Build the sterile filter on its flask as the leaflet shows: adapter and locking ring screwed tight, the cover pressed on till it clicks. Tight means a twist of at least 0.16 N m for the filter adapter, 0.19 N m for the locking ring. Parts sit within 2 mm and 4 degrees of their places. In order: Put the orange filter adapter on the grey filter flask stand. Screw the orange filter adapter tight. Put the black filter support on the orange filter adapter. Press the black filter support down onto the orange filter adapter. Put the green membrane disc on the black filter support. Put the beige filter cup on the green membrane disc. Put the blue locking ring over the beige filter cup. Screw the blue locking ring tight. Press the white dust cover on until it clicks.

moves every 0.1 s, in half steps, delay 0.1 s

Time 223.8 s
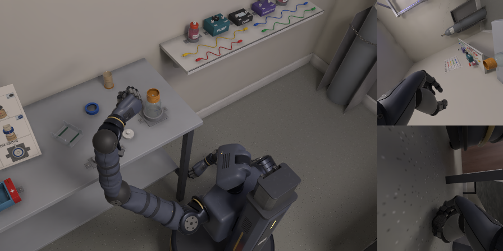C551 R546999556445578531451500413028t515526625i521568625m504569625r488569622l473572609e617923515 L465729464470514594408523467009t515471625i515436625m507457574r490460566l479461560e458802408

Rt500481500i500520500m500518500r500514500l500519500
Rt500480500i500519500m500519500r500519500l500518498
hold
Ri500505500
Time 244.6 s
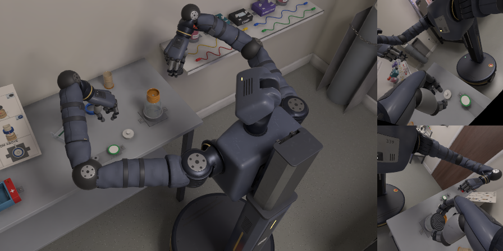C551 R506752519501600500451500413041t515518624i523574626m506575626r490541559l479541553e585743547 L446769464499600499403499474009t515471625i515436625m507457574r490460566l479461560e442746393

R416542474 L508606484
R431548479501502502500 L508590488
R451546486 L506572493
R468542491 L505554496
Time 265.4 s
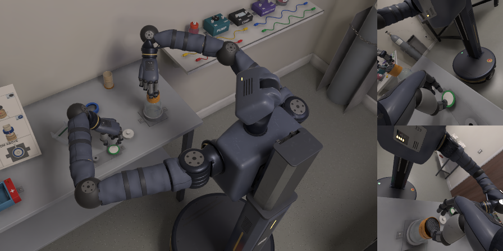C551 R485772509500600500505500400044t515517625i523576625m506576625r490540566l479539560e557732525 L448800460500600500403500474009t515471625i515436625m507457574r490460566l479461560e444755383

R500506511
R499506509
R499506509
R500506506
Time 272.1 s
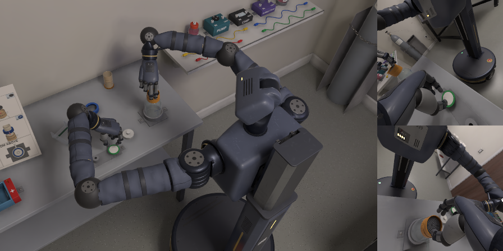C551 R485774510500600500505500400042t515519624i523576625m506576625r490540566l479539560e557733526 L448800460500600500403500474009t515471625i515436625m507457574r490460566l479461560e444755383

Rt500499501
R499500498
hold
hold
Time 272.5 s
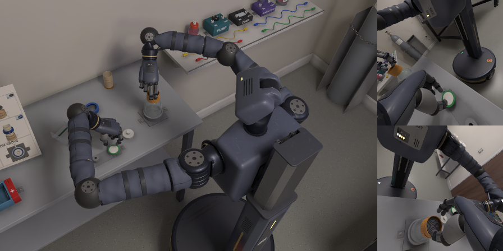C551 R485774510500600500505500400044t515517624i523576625m506576625r490540566l479539560e557733526 L448800460500600500403500474009t515471625i515436625m507457574r490460566l479461560e444755383

hold
Lt500501500i500498501m500500501
Lt500510502i500487503m499499512
Lt500524502i501474502m498488533
Lt500535499i504467499m497463547
Lt500532496i506473497m500446538
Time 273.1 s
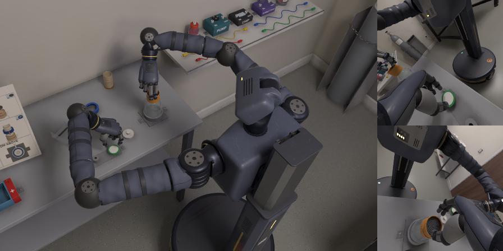C551 R485774509500600500505500400043t515518625i523576625m506576625r490540566l479539560e557733526 L448800460500600500403500474025t515480627i516423628m506456587r490460566l479461560e444755383

Li506482496m502450519
Li505492498m502469504
Lm501486500
hold
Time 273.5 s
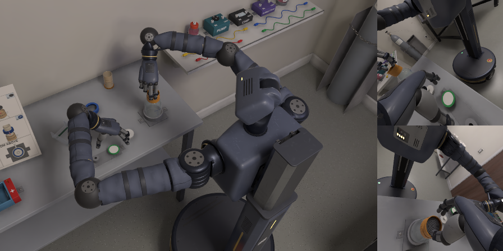C551 R485774509500600500505500400043t515518625i523576625m506576625r490540566l479539560e557733526 L448800460500600500403500474096t515511623i522395624m506399626r490460566l479461560e444755383

R503498501 Lt500492502i500506502m500503500
R509490501 L500500500500502500500t500482502i500516502m500511500
R520478502500498500500 L500502500500504500500i500514501m500511500
R546466507500496500500 L503504501500508500500t500488500i500510499m500511499
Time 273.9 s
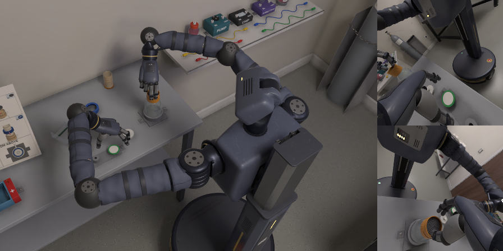C551 R486774510500600500505500400043t515518625i523576625m506576625r490540566l479539560e558732526 L448800460500600500403500475090t515505624i523401626m506399626r490460566l479461560e444755383

R574460511500494500500 L503508501500512500500t500490500i500507499m500511500
R599458514500492500500 L501512502500514500500t500494500i500509500m500512500
R612458515500490500500 L500514500500516500500t500495500i500505500m500505500
R616460515499488498500e603470544 L500516500500516500500i500504500m500505500
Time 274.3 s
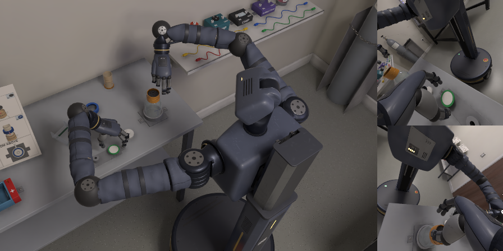C551 R500766512500600500509500400043t515518625i523576625m506576625r490540566l479539560e571726536 L448802461500600500402500482061t515490625i523414625m506413625r490460566l479461560e444756385

R617462517499488498500e603474536 L500518500500514500500t500498500i500501500m500501500r500500499
R617464517499488498500 L500518500500510500500t500499500i500502500m500502500
R617466517497488499500 L500516500500508500500t500497500i500502500m500502500
R610468515499488498500 L500514500t500501500i500501500
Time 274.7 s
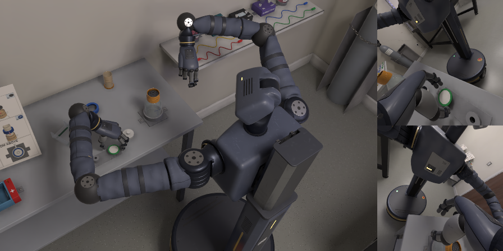C551 R525757515499600501518501402043t515518625i523576625m506576625r490540566l479539560e594721544 L448805461500600500400500493055t515487625i523418625m506417625r490460566l479461560e443757387

R599472514499490498500 L500514500t500501500
R580478510499494498500 L500512500
R562482509499496498500 L500508500
R542486507 L500504500
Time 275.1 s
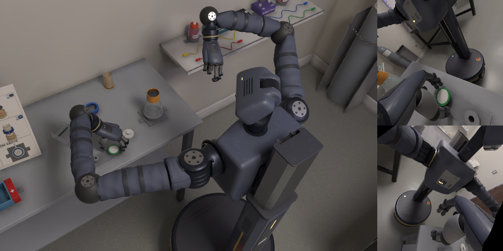C551 R547751518499600500524501403043t515518625i523576625m506576625r490540566l479539560e612721547 L448808461500600500400500495054t515487625i523419625m506419625r490460566l479461560e443758388

R525492503499498498500 L500502500
R512498502 L500502500
R504500500
hold
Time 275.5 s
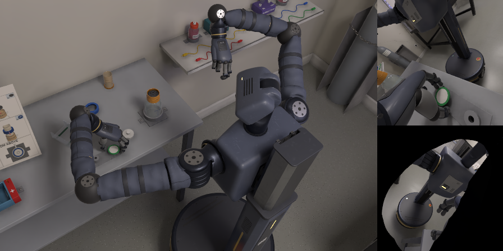C551 R553749519500600500526500403043t515518625i523576625m506576625r490540566l479539560e618721547 L448809461500600500400500495054t515488625i523419625m506419625r490460566l479461560e443758388

R500500500
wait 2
Lt500495500i500505500m500505500
hold
Li500505500m500505500
Lt500496500i500505500m500505500
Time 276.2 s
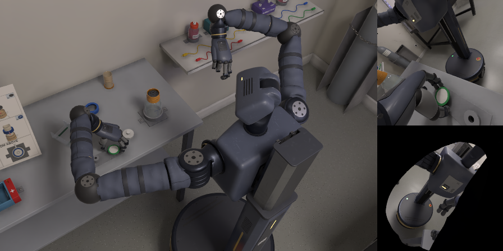C551 R553750519500600500526500403043t515518625i523576625m506576625r490540566l479539560e618721547 L448809461500600500400500495047t515485625i523422625m506422625r490460566l479461560e443758388

Lt500496500i500505500m500505500
Lt500501500i500505500m500505500
Lt500496499i500501499m500501499
Lt501492499i500501500m500501499r500499498l500500498
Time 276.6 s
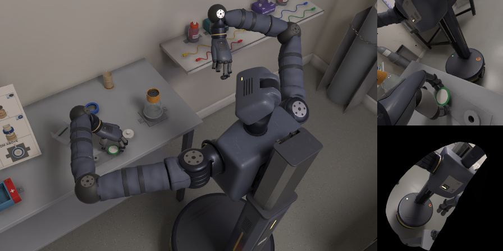C551 R553750519500600500526500403043t515518625i523576625m506576625r490540566l479539560e618721547 L448809461500600500400500495042t515484625i524426626m506426626r490460566l479461560e443758388

Lr500500497
Lt501492499i500503500m500503500l501500497
Li499505499m500504499r500500497
Lt500494499m500505499r500500497l501500497
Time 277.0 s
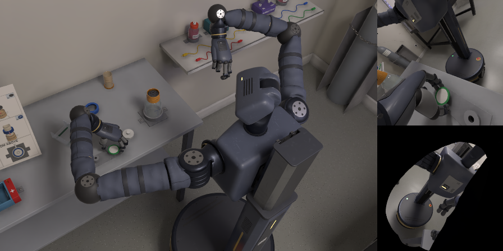C551 R553750519500600500526500403043t515518625i523576625m506576625r490540566l479539560e618721547 L448809461500600500400500495041t515482624i524425626m506425625r490460563l479461558e443758388

hold
L500496500t500493499r500499497l500500498
L500488500
L503474501
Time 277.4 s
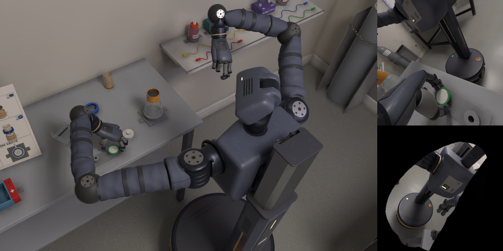C551 R553750519500600500526500403043t515518625i523576625m506576625r490540566l479539560e618721547 L448809461500600500400500495041t515482624i523426625m506426625r491460560l479461555e443758388

L507456508m500503499r499499499l500499499
L516436524
L534418547e491478541
L550410568500498500500e489474563
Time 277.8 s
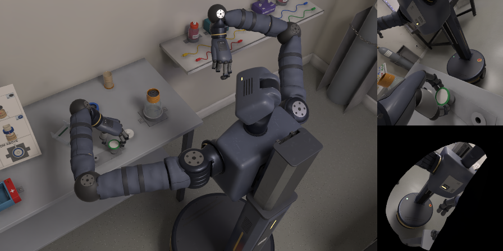C551 R553750519500600500526500403043t515518625i523576625m506576625r490540566l479539560e618721547 L450800463500600500400500495041t515482624i523426625m506426625r490459559l479460554e443756390

L559414582e492474577
L564422588500498500500e496472590
L568428591500498500500e502470594
L568434593500498500500e509468596
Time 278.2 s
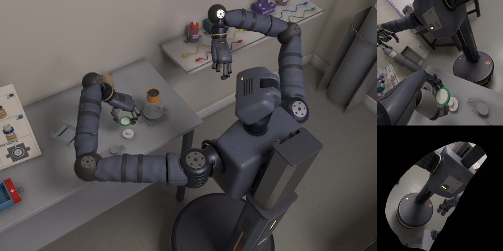C551 R553750519500600500526500403043t515518625i523576625m506576625r490540566l479539560e618721547 L462781480500600500400500493041t515482624i523426625m506426625r490458558l479460553e441750406

L569442595500498500500e517468599
L565452590500498500500e523472592
L559466580502498499500e525478583
L548486565502498499500e523486566
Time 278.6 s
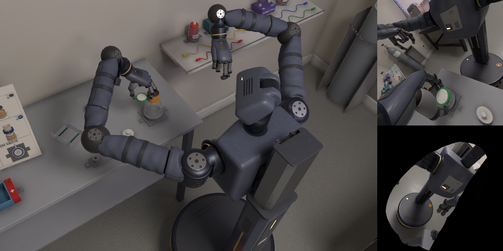C551 R553750519500600500526500403043t515518625i523576625m506576625r490540566l479539560e618721547 L477768500500600499400500492041t515482624i523426625m506426625r490458558l479460553e444743428

L535508548e517500547
L521520530e510504524
L511522515
L504518505
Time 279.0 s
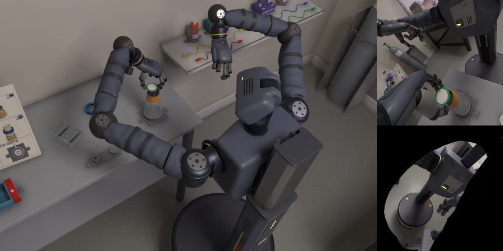C551 R553750519500600500526500403043t515518625i523576625m506576625r490540566l479539560e618721547 L485769511500600500400500491041t515482624i523426625m506426625r490458558l479460553e448742439

L502512499
L499506498
hold
L500502500
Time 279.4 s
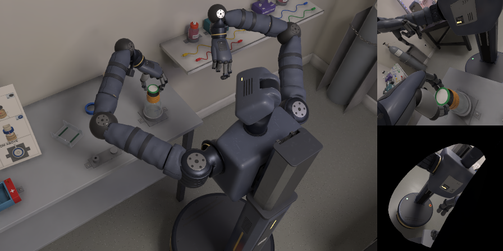C551 R553750519500600500526500403043t515518625i523576625m506576625r490540566l479539560e618721547 L485771512500600500400500491041t515482624i523426625m506426625r490458558l479460553e448743439

hold
hold
hold
L500504500
L500508500
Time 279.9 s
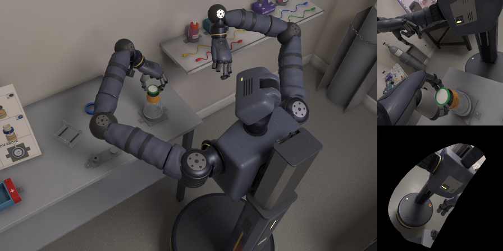C551 R553750519500600500526500403043t515518625i523576625m506576625r490540566l479539560e618721547 L485772512500600500400500491041t515482624i523426625m506426625r490458558l479460553e448743439

L500512500
L502512499
L502510499
L500508500
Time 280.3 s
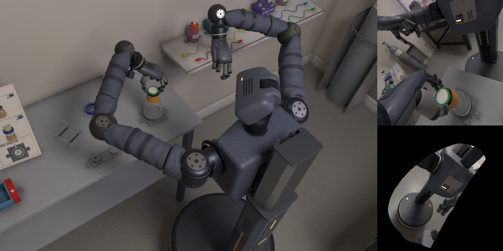C551 R553750519500600500526500403043t515518625i523576625m506576625r490540566l479539560e618721547 L485774512500600500400500491041t515482624i523426625m506426625r490458558l479460553e448745439

hold
L499502498
hold
hold
